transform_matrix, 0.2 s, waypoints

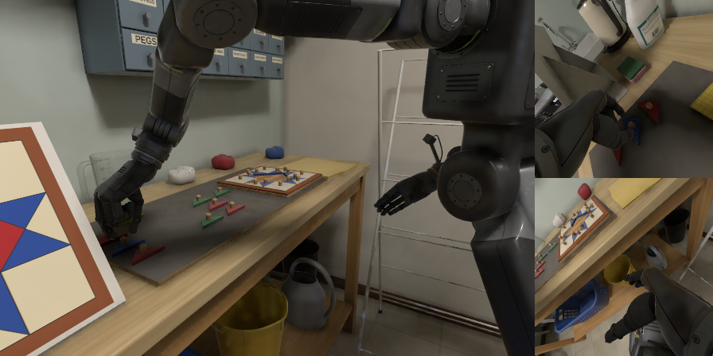R 254 -8 -9, -21 87 -45, 91 0 -42, 96, tips 15 -12 123, 21 106 124, 4 106 125, -13 107 122, -28 104 102. L 247 694 49, 0 0 -100, 33 -94 0, 11, tips 15 -29 124, 16 -65 125, 6 -44 74, -10 -40 66, -22 -39 60. Base. Camera -390 665 305, 88 -39 -26, -41 -91 -1
right matrix: 0.371 0.906 -0.205 0.254 0.493 -0.004 0.870 -0.008 0.787 -0.424 -0.448 -0.009; gripper: 0.096; thumb: 0.015 -0.012 0.123; index: 0.021 0.106 0.124; middle: 0.004 0.106 0.125; ring: -0.013 0.107 0.122; little: -0.028 0.104 0.102
left matrix: 0.944 0.331 -0.004 0.247 0.331 -0.944 -0.003 0.694 -0.005 0.002 -1.000 0.049; gripper: 0.011; thumb: 0.015 -0.029 0.124; index: 0.016 -0.065 0.125; middle: 0.006 -0.044 0.074; ring: -0.010 -0.040 0.066; little: -0.022 -0.039 0.060
base: 0.000 0.000 0.000

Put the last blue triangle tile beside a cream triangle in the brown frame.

right matrix: 0.371 0.906 -0.206 0.255 0.492 -0.004 0.871 -0.008 0.787 -0.424 -0.447 -0.009
left matrix: 0.943 0.332 -0.003 0.248 0.332 -0.943 -0.002 0.694 -0.004 0.001 -1.000 0.038; gripper: 0.010; thumb: 0.015 -0.028 0.124; index: 0.015 -0.064 0.125; little: -0.021 -0.040 0.060
